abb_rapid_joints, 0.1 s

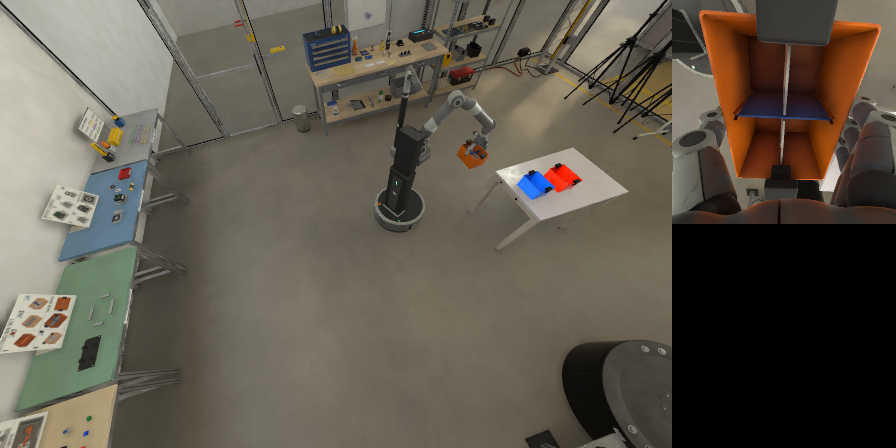R joints 30 24 -14 106 -8 60 -44, 449 -342 1018, 1 0 -100, 94 -35 0, 138, tips 0 -81 176, 30 80 178, 0 80 178, -30 80 178. Torso joints 786. Base. Camera -1458 -869 2584, 26 44 -86, 77 -63 -9
MoveAbsJ [29.8,23.5,-14.3,106.2,-8.3,59.7,-43.6], vmax, fine, tool0;
g_MoveTo 137.6;
Set_thumb [0.0,-81.0,176.4];
Set_index [30.3,80.4,178.3];
Set_middle [0.0,79.9,178.1];
Set_ring [-30.3,80.0,178.3];
Set_torso [785.6];
Set_base [0.0,0.0,0.0];

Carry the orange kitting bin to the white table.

MoveAbsJ [29.7,23.3,-14.3,106.2,-8.4,59.8,-43.5], vmax, fine, tool0;
g_MoveTo 122.6;
Set_thumb [0.0,-51.4,180.7];
Set_index [30.3,63.3,181.3];
Set_middle [0.0,57.0,181.9];
Set_ring [-30.3,62.8,181.4];
Set_base [59.2,0.1,0.3];
